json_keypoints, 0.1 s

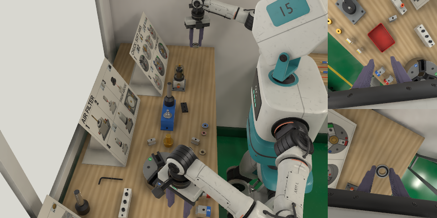R 396 -636 126, 1 -1 -100, -95 -32 0, 40. L 390 412 188, 0 0 -100, 86 -52 0, 50. Base. Camera 365 896 1105, 10 -71 -70, -99 -13 -1
{"right": {"points": [395.0, -635.2, 246.1, 424.4, -626.7, 126.2, 367.1, -645.8, 126.1]}, "left": {"points": [389.9, 412.7, 307.9, 420.1, 394.2, 188.0, 359.9, 430.4, 187.8]}, "base": [0.0, 0.0, 0.000]}

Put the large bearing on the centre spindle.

{"right": {"points": [387.0, -591.4, 266.4, 410.9, -583.5, 146.4, 363.0, -599.0, 146.4]}, "left": {"points": [389.8, 412.8, 307.9, 420.0, 394.3, 188.0, 359.8, 430.6, 187.8]}}
